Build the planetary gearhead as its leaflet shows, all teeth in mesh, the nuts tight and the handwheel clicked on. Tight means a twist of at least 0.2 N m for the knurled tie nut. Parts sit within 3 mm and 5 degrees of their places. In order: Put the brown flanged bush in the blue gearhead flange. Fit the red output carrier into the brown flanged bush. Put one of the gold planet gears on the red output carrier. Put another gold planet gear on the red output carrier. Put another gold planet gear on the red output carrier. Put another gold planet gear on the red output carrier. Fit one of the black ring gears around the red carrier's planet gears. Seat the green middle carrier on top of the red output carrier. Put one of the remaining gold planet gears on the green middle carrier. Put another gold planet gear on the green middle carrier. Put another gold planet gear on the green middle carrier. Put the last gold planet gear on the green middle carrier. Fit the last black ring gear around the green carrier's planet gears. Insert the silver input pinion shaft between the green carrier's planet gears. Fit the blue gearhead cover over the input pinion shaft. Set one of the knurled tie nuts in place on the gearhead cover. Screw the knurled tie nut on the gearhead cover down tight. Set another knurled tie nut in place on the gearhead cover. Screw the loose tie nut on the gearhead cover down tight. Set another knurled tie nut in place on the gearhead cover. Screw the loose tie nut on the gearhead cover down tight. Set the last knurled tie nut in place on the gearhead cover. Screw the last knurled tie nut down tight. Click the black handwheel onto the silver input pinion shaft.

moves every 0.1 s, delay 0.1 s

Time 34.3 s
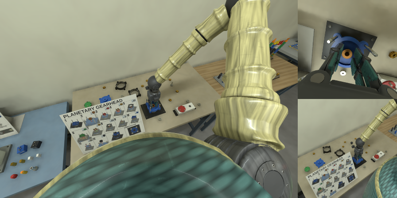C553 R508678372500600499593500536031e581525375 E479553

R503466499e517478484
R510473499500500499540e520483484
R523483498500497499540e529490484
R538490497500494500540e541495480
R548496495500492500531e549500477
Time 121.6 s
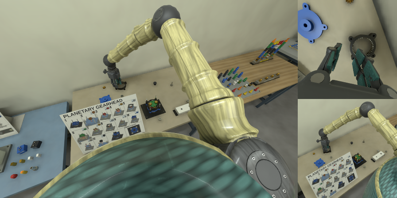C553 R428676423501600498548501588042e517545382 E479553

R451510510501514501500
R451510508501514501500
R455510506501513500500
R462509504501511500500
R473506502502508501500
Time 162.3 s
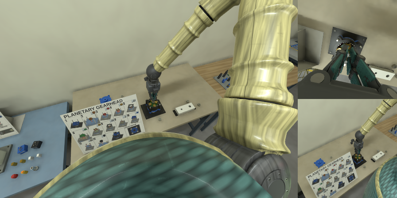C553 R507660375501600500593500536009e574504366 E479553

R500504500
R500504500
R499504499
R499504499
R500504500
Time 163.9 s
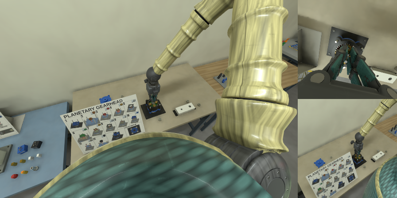C553 R507665375501600500593500536016e571506368 E479553

hold
R500499500
R500492500e506497497
R498485501e509493494
R491482506e505494495
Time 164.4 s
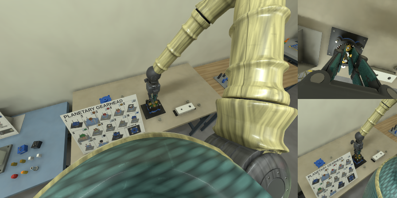C553 R507663375501600500593500536018e572506367 E479553

R482485513500499500534e498498499
R470492522e486506506
R460500528500498500500e476513513
R455506528500498500500e469518516
R455509525500498500500e466520516
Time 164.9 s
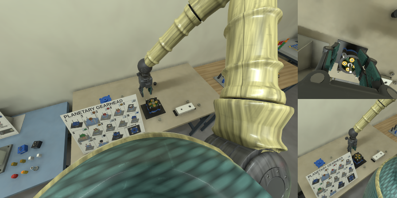C553 R492659385501600499592499538052e568507369 E479553

R454512522e464522515
R452514520501498501500e462523514
R451516517e460523512
R451516514501498501500e459524510
R450516510501498501500e461524508
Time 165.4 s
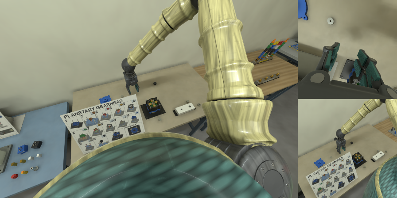C553 R466666397501600499591499541052e548519377 E479553

R450515506501498501500
R449516503500498500500
R449516501500498500500e458525502
R449516498501498501500e460524500
R449516495501498501500e459523497
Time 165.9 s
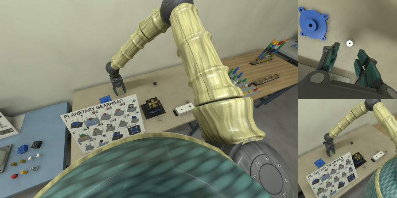C553 R439675399501600499589499545052e525533380 E479553

R450515491501498501500e458522495
R451515489501498501500e460521493
R456514489e464519492
R463512488501499501500e470518493
R474508491e478512494
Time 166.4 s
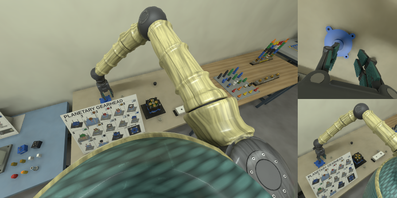C553 R413683394501600499588500548052e503545377 E479553

R484506494500499501500
R493503497
hold
R500499500
hold
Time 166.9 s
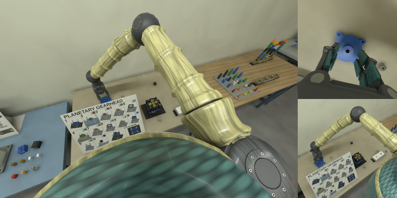C553 R407685392500600499587500549052e497550375 E479553

R499500500
R499504501
R499509502
R499511501500499500500
R499511500
R500509500
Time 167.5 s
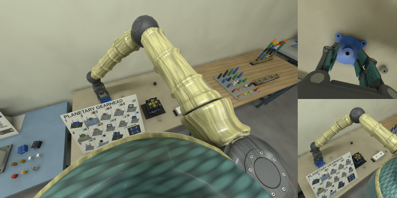C553 R406688393500600499587501549052e496552375 E479553

R500506500
hold
hold
R501499500501500499460
R501500500501500499460
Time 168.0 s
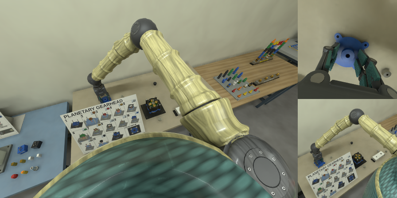C553 R406691393500600499587501549052e495554375 E479553

R500500499500500500460
R500500500500500500467
R500500500500500500500
hold
hold
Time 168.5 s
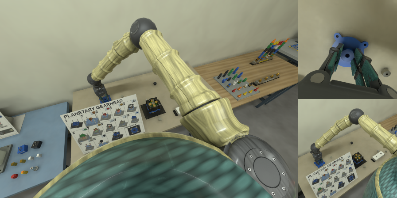C553 R406691393501600500587499549033e494554375 E479553

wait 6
R501492500
R504483501e510490503
R515476505
R529475507500501500500
R541476510499502500500
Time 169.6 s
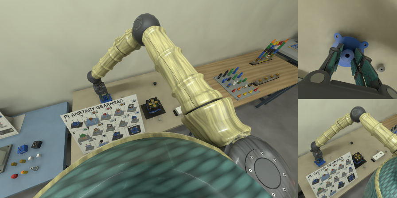C553 R409685394501600500587499549033e499549376 E479553

R548479510499502500500e542474508
R552481509500502500500e545475507
R552481506500502499500e543476504
R552481503499502499500e544475502
R552480500499502500500e544475500
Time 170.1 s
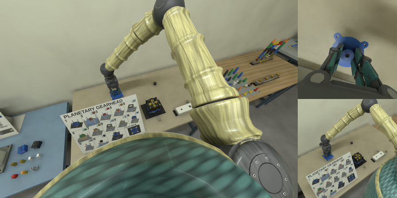C553 R435674398500600500589500546033e520534379 E479553

R552481497500502500500e543475497
R552481493500502499500e543475494
R552481490499502499500e543475492
R551480487499502499500e543475490
R550481483500502499500e542476488
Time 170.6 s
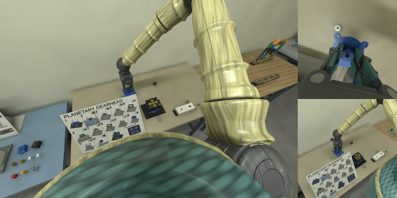C553 R463664396499600500590500543033e545519377 E479553

R549483481500502499500
R548484478499502499500
R547487474499502499500e539480483
R546490471500502499500e537482483
R544493470500502499500
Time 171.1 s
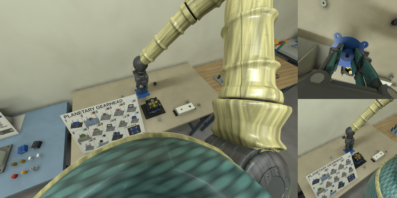C553 R490655385500600500592500539033e567506368 E479553

R537497472499502499500
R528503477e518494491
R517508486
R508510493
R502507498
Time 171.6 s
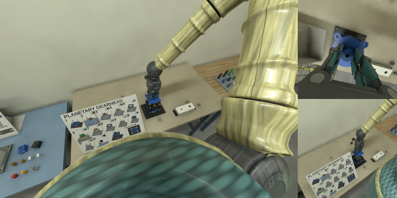C553 R508655372500600500593500537033e579501362 E479553

hold
hold
hold
hold
R499501499500501501500
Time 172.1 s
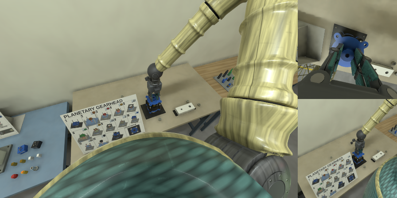C553 R508657372500600500593500537033e578502363 E479553

R499502499
R500503499
R500504499
R500504499
R500504500
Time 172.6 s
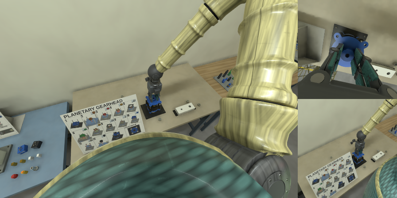C553 R508659371499600500593501536033e577502364 E479553

R500504500
R499504500
R499504500
R499504499
R500504499
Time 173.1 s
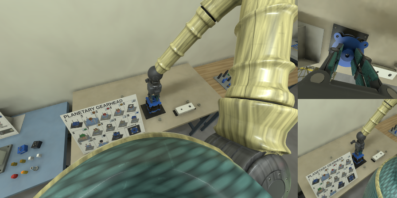C553 R508661371500600499593501536033e575504365 E479553

R500504500e499504503
R500504500e499504503
R500505499e498504503
R500505499e497504502
R500504500e497503502
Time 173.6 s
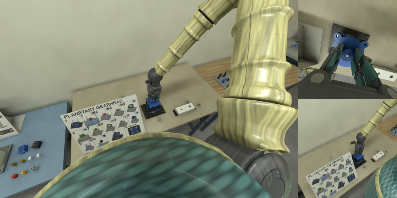C553 R508665371499600500593501536033e574506367 E479553

R500504500e497503502
R499504499e497503503
R499504499e497502502
R500504500e497503502
Re499502501
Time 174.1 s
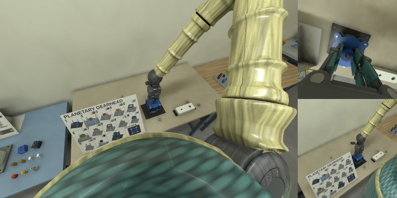C553 R508667371500600500593501536033e572507368 E479553

hold
hold
R500500499501500500510
hold
hold
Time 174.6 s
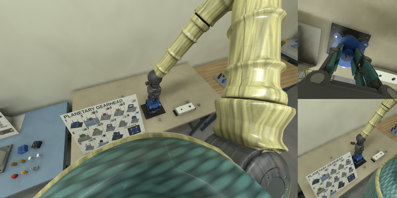C553 R508668371500600500593500536035e571507368 E479553

R499500500
R499496500
R500488500
R501482498e515491491
R503480493e517489489
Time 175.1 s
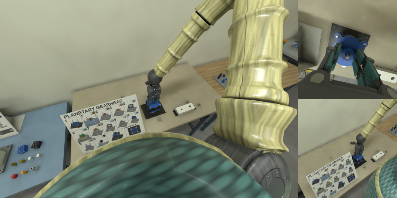C553 R508666371500600500593500536043e572506367 E479553

R508483485499499500497e513486488
R513489472499497500500e510486488
R516496464500497500500e508490491
R518501462500497500500e506495494
R516508468500497499500e503502501
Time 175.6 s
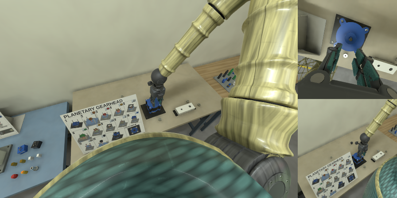C553 R514658360499600500592501539040e579499361 E479553

R511516478500497499500
R507526486499497500500
R505537490499497500500
R504542491500497499500
R503538493500497500500
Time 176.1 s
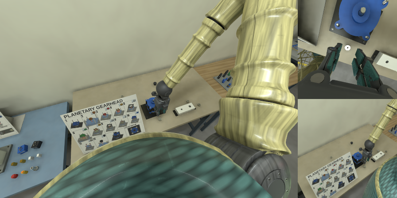C553 R519670349500600500590501544040e580509368 E479553

R502530494500498500500
R502520496500498500500
R501511497
hold
hold
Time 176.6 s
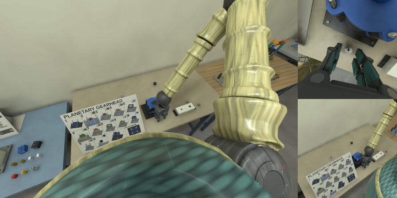C553 R521684346500600499588500548040e579525376 E479553

hold
hold
R500506502
R500513503
R500515503
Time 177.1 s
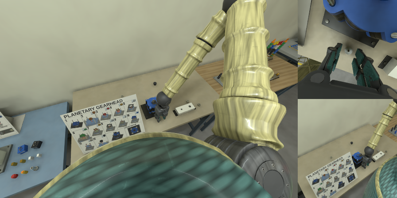C553 R521686347500600500588500548040e579527376 E479553

R500514501
R500511500
R500508500
hold
hold
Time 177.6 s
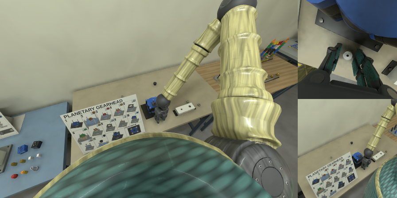C553 R521693347500600500588500548040e579534379 E479553

R500500499500500500460
hold
hold
hold
hold
hold
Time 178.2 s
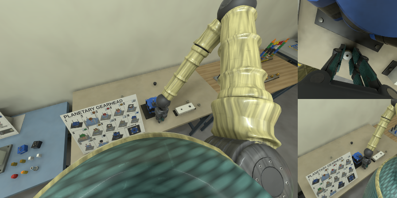C553 R521693347500600499588500548021e579534379 E479553

R500491500
R500482500500498500500
R500474501500489499500
R499470503500478499500
R497467505500472499500e458442481
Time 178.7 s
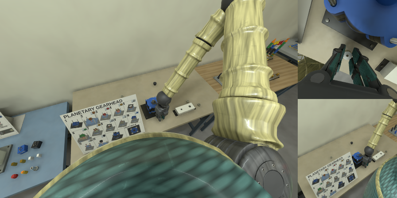C553 R521684348500600500581500558021e577526376 E479553

R497466506500470500500e449439475
R498466507500469500500
R498468507500469499500e442445467
R498472506500473499500e442454466
R498477505500478500500e438463466
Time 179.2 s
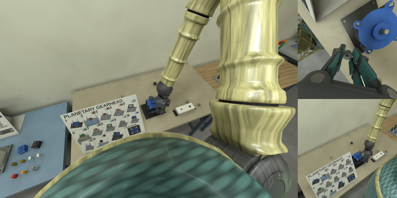C553 R520666351500600500537500593021e552495362 E479553

R498481508500480500500e429471465
R497486512500481499500e423481466
R496490515500482499500e427492469
R496493519500479499500e438499475
R495495527500474500500e453504483
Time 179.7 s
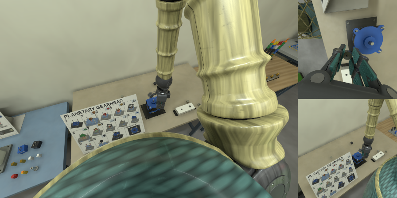C553 R519658358501600500500500600021e516481344 E479553

R494497531500471500500e470507492
R494498532501470500500e484507498
R493500532501469500500e494507504
R493502532500470500500
R494505529500474500500
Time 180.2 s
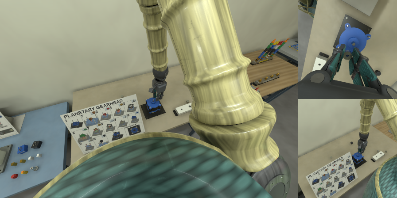C553 R515657375501600500446501584021e499485340 E479553

R495509523501481501500
R497511516501489501500
R499512508501496500500
R499509502
R499504499500500500500
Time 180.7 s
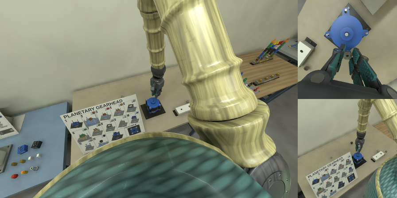C553 R513663384500600500427500568021e500491346 E479553

R499501499
hold
hold
R500500500
R500502501
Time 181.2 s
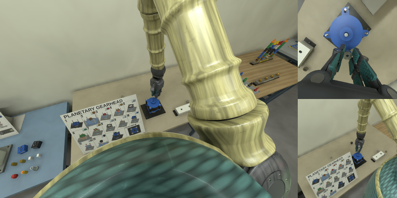C553 R513664384500600500427500568021e500492347 E479553

R500504501500499500500
R500505501
R500504500
R500503500
R500503499
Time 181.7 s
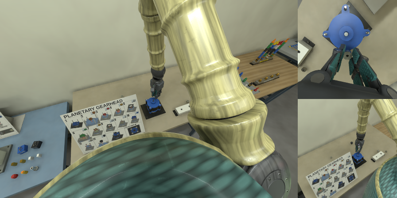C553 R513666384500600500426500568021e501493349 E479553

R500504500
R500504500500507500500
R500500500500500500500
R500501500
hold
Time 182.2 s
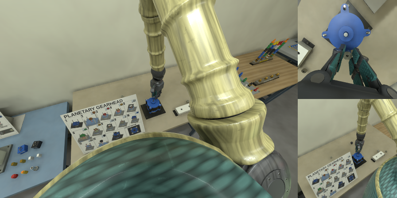C553 R514667384500600500426500568021e501494350 E479553

hold
hold
hold
R500502500500523500500
R499502500500547500500e471509491
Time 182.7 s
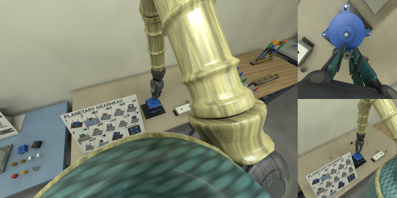C553 R514667384500600500429500571021e501494350 E479553

R499502500499555499500e463513489
R499502500499555499500
R499502500500555500500
R499502500500551499510e463518486
R499502501500532499507
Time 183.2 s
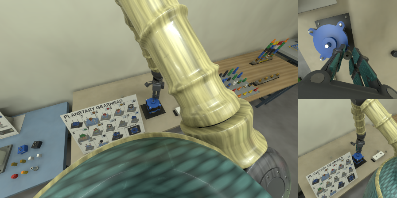C553 R513667384499600500523501597022e483500344 E479553

R500502501500511500500
R501500500
hold
hold
hold
